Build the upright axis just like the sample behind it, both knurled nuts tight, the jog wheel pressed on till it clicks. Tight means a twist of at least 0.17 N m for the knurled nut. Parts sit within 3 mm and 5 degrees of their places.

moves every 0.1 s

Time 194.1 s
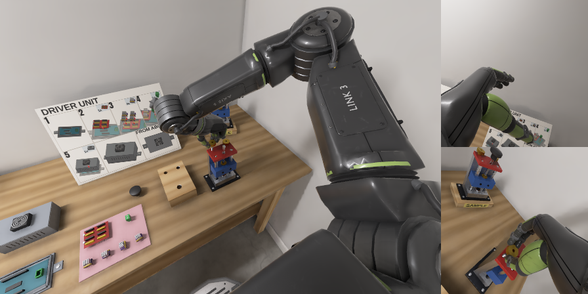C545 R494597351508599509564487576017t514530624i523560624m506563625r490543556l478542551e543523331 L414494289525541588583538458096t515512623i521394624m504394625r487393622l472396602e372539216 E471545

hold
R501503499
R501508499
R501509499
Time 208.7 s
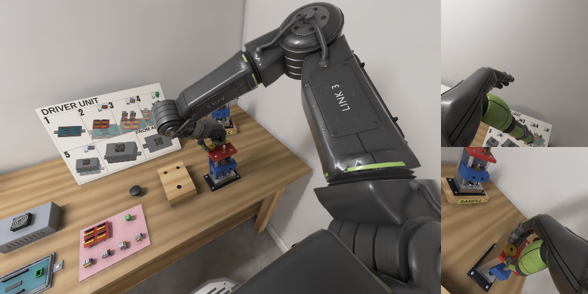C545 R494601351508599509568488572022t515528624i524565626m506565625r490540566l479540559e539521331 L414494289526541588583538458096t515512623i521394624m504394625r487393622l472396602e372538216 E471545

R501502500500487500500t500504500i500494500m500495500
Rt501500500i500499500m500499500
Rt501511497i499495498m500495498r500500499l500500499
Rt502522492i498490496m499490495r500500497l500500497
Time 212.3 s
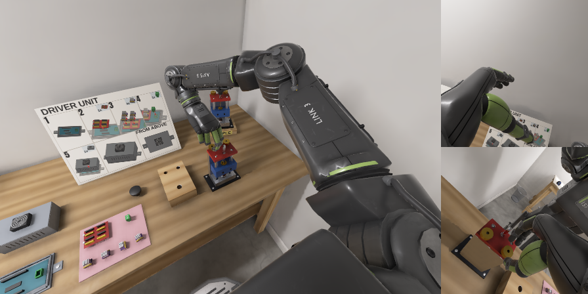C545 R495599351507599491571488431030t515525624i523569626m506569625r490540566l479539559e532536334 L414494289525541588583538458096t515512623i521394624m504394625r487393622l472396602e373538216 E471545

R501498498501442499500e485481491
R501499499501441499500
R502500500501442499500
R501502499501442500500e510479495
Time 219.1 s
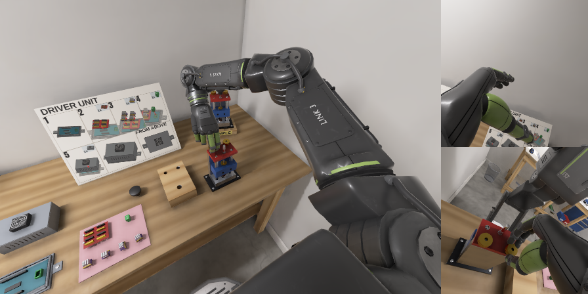C545 R495602351503599489520488403016t514531624i524562625m507563625r490542557l478541551e538538335 L414494288525541588583538458096t515512623i521394624m504394625r487393622l472396602e373538215 E471545

R503499497500559501500
R503498497500560501500e566501498
R502498497500560501500
R502499497500561501500t506528489r499501499e571501484
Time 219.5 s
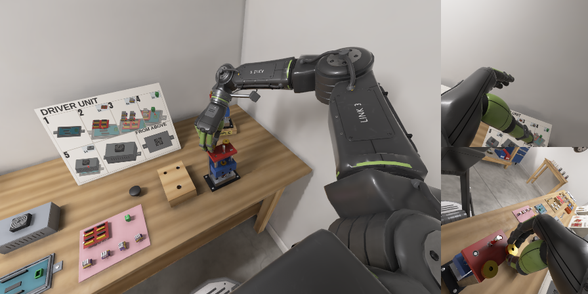C545 R495602351493599491437488423016t513532624i524562624m507563625r490542556l478542551e563537334 L414494289525541588583538458096t515512623i521394624m504394625r487393622l472396602e372538216 E471545

R501499496501560501500t505522492i498491497m499490495r500501499
R501499497501556501500t502507498i499497499m500496499r500500499
R500499497501551501500t499497500i500502500m500502500r500499501
R499497497501527502500t499495500i500503500m500504500r500499501
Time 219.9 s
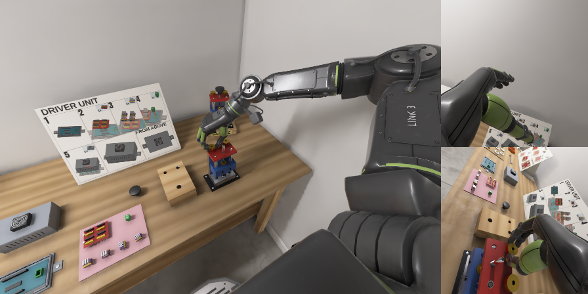C545 R494602351489599498401489489018t513531624i524564625m506565625r490542556l478542551e585533325 L414494289525541588583538458096t515512623i521394624m504394625r487393622l472396602e372539216 E471545

R499494498501489502500t499494500i500505500m500505500
R500493500500461500500t501494500i500506500m500505500r500500503l500500503
R499492501500448500500t502496501i500503501m500502501r500499504l500499503
R499492500500443501500r500499503l500498506
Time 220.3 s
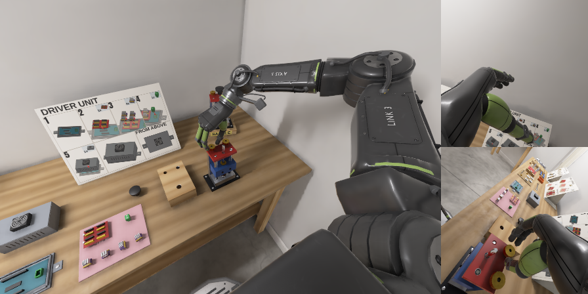C545 R494599351491599492423488438030t514524624i524569625m506569625r490541560l478541554e577537330 L413494289525541588583538458096t515512623i521394624m504394625r487393622l472396602e372539216 E471545

R499494498500441501500r500499506
R499497497500441500500r500499505l500500503
R499499498501441499500r500499504l501500502e431503509
R499499498501441499500r500500502
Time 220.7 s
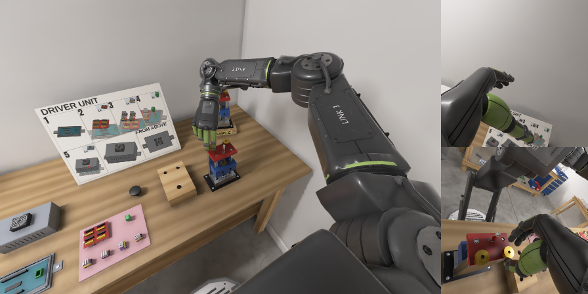C545 R495599351499599488497488401030t514524625i524568625m506569626r490540565l478540558e552540336 L414494289525541588583538458096t515512623i521394624m504394625r487393622l472396602e372538216 E471545

R499499498500441499500
R499499499500442499500l500499501e450489492
R499499499501442499500e459478488
R500498499502442499500
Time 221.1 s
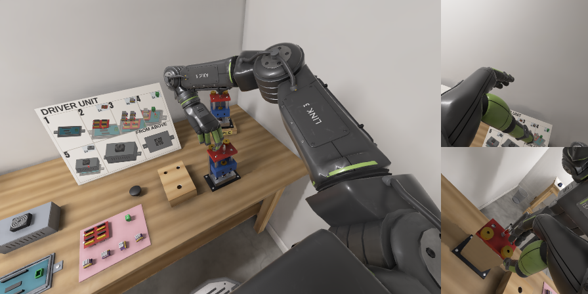C545 R495599351508599491573488432030t514524625i524568625m506569626r490540566l478539560e532536334 L414494289525541588583538458096t515512623i521394624m504394625r487393622l472396602e373538216 E471545

R501499498501441499500e486481491
R502499499501441500500
R502501499501442500500
R502502499501443499500m500501500
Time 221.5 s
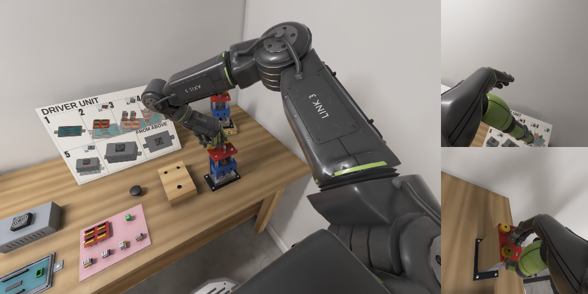C545 R495600351511599501599488512029t514524625i524568625m506568626r490540566l478539560e531527332 L414494289526541588583538458096t515512623i521394624m504394625r487393622l472396602e373538216 E471545

R502504499500443499500e517483497
R501505499500446500500t501506500i500495500m500494500e522484497
R501505498500459500500m500494500
R502504498500475500500t500506500i500495500m500494500
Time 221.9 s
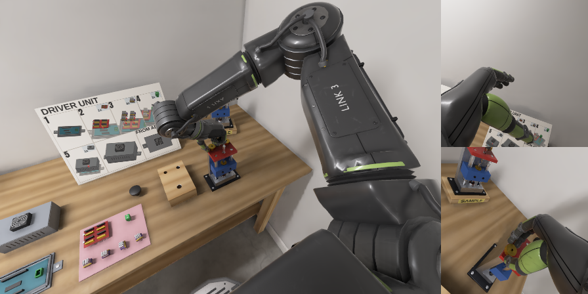C545 R494602351508599509568488572021t515529625i524565626m506564626r490540566l478539560e538521331 L414494289526541588583538458096t515512623i521394624m504394625r487393622l472396602e372538216 E471545

R501501499500488500500t500505500i500495500m500495500
Rt500507498i499496499m500496498
Rt501518494i499491497m500492496r500500498l501501498
Rt503527489i498487495m499487493r500500497
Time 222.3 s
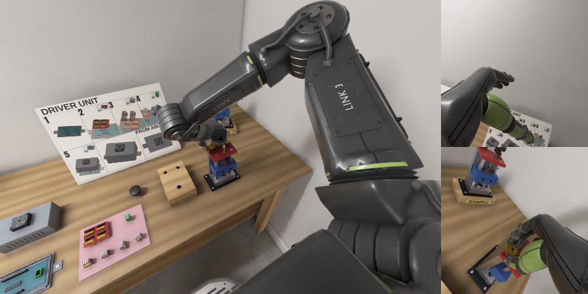C545 R494602351508599509563488577017t515531624i524563625m506563625r490540565l479539559e541521330 L414494289525541588583538458096t515512623i521394624m504394625r487393622l472396602e373538216 E471545

Rt503528489i498486495l501501497
Rt503527489m500486494r500500497
R501499501501516501500t502523491i498488496m500488495r500500497l500500498
R501500501501540501500t501518494i498490497m500490496r500500497l500500498
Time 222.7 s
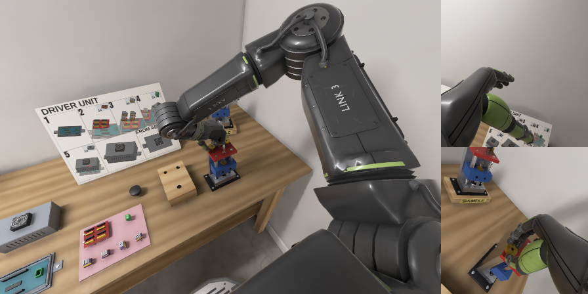C545 R494602351508599508575488565016t515531624i524562625m506562625r490540561l479540556e539522331 L414494289525541588583538458096t515512623i521394624m504394625r487393622l472396602e372538217 E471545

R501500501500555500500t502520493r500500497l500500498
R501500501499560500500t503523491i498489496m500488495l500501498e474520503
R502499501500560500500t504526489i497487495m500487494r500501497l500501498
R503499500500559500500t504527489i497486495m500486494l500501498
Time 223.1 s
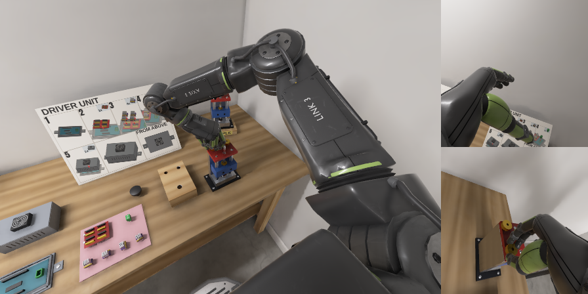C545 R495603351512599498598488484014t514533623i524562625m506561625r490541558l479541553e529530332 L414494289525541588583538458096t515512623i521394624m504394625r487393622l472396602e373539216 E471545

R503499500500560501500t504525490l500501498
R503499500500560501500m499488494r499501499
R503499499500560501500e515513507
R503499499500559500500
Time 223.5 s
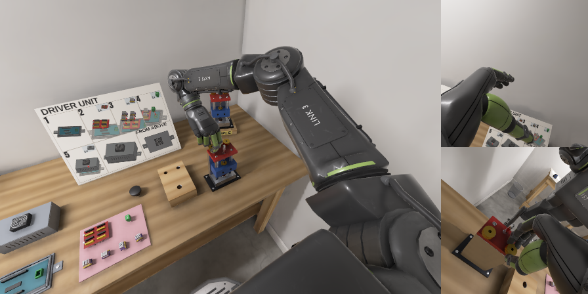C545 R495602351506599490549488413016t515531624i524562625m506561625r490542557l478542551e532537334 L414494289525541588583538458096t515512623i521394624m504394625r487393622l472396602e373538216 E471545

R503499498500560500500t504527489r500501499
R503499498500560501500
R503499497500560501500
R503499497500559501500
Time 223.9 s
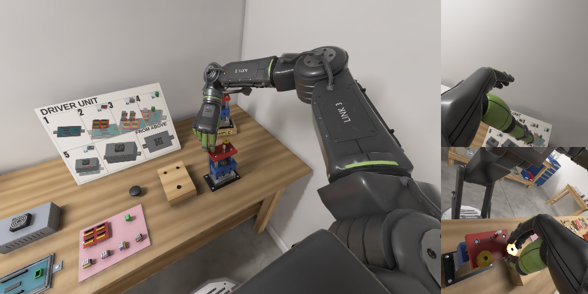C545 R495602351496599489463489408016t515531624i524562625m506561625r490543556l478542551e553537335 L414494289525541588583538458096t515512623i521394624m504394625r487393622l472396602e372538216 E471545

R503499497500560501500e570500487
R502499496500560501500e569503481
R501499496501557501500t503526489i498487495m500487494
R501499497501552501500
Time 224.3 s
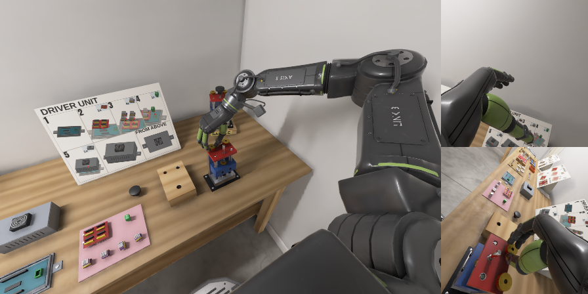C545 R494602351489599496406489468013t514534623i524561625m506561625r490543556l478542551e580536328 L414494289525541588583538458096t515512623i521394624m504394625r487393622l472396602e372538216 E471545

R500499497501545501500
R500499497501526501500
R500499498501509501500t506526489m499484493
Rt508525491i497487496m499484493
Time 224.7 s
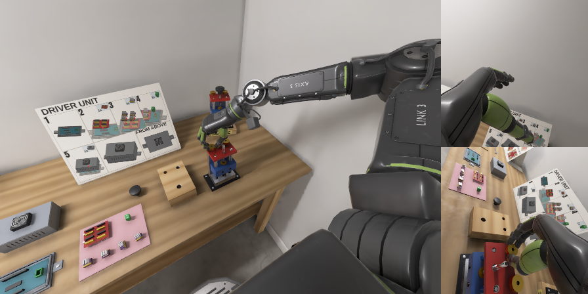C545 R494602351488599500401488499015t512533623i524561625m506563625r490543556l478542551e587531323 L413494289525541588583538458096t515512623i521394624m504394625r487393622l472396602e372539217 E471545

hold
R500499499t506518494i498492497m500489495
R500499499t501506498i500497499m500497499
R500498499t499500499i500501499m500501500
Rt499498500i500503500m500503500
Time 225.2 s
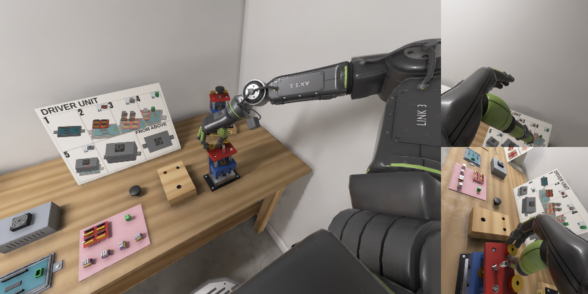C545 R494602351488599500401488499018t512530624i525562625m506564626r490543556l478542551e587531323 L414494289525541588583538458096t515512623i521394624m504394625r487393622l472396602e372538216 E471545

R500498499500496500500t500495500i500505500m500505500r500500501
R500498499500479500500t502494500i500507500m500506499r500499502l500498504
R500497500500461500500t503495500i499504500m500503500r500498506l500499503e483525517
R500497500500451500500t502498500r500499504l500498506
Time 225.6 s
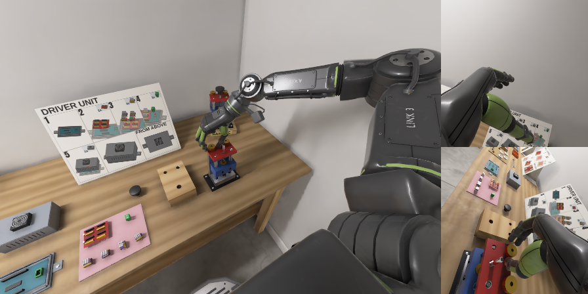C545 R494601351489599497405488470030t513524624i524569625m506570625r490541559l478540554e584537327 L414494289525541588583538458096t515512623i521394624m504394625r487393622l472396602e372538217 E471545

R500498500499447500500
R499500499499445500500t501501501r500498503l501499504
R498501498500446500500r500498504
R499502498500463500500
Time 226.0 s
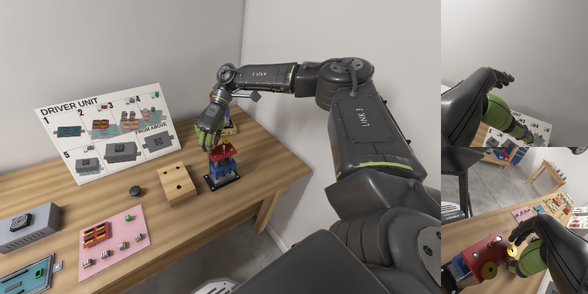C545 R495602351493599489454487412030t515524625i523569625m506569626r490539563l479539559e563542335 L414494289525541588583538458096t515512623i521394624m504394625r487393622l472396602e372538216 E471545

R500501499500484499500t500504500i500497500m500496500r500501503
R502500499t500506500i500491500m500494500
Rt500506500i500496500
Rt500501500i500495500m500494500
